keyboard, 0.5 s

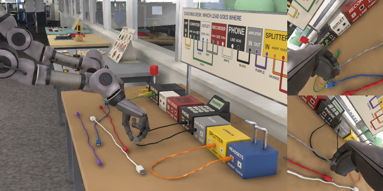R -28 448 1136, 3 98 -17, 99 0 16, 10, tips 14 35 124, 22 60 125, 5 60 126, -12 41 57, -27 39 52. L -135 446 1614, -8 99 15, -90 -1 -44, 10, tips 15 -36 124, 22 -60 126, 5 -61 125, -12 -41 57, -27 -39 52. Base. Camera 1291, 0 26 97, 100 0 0

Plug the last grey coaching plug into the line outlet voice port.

R> a15 r32 w6 i1 q14 j2 x10 L> a8 r33 s11 k3 e18 j1 x10
